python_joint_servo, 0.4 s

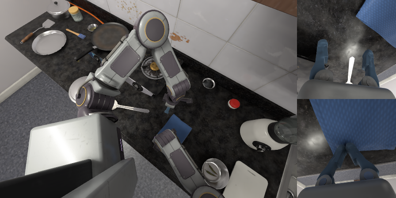R joints 88 -16 62 95 63 4 -19, 234 48 27, 0 0 -100, 64 -77 0, 0. L joints 125 29 27 118 40 -9 -50, 337 230 107, 0 0 -100, -58 -81 0, 71. Torso joints 570. Base. Camera 173 54 737, 8 35 -93, 97 -23 0
right.servo_j([1.534, -0.280, 1.078, 1.656, 1.093, 0.070, -0.336])
right.gripper.move(0.000)
left.servo_j([2.179, 0.514, 0.479, 2.066, 0.690, -0.155, -0.867])
left.gripper.move(0.071)
torso.move(0.570)
base.move(0.000, 0.000, 0.000)

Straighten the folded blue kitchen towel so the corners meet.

right.servo_j([1.500, -0.292, 1.071, 1.683, 1.100, 0.117, -0.300])
left.servo_j([2.180, 0.515, 0.479, 2.067, 0.690, -0.155, -0.867])
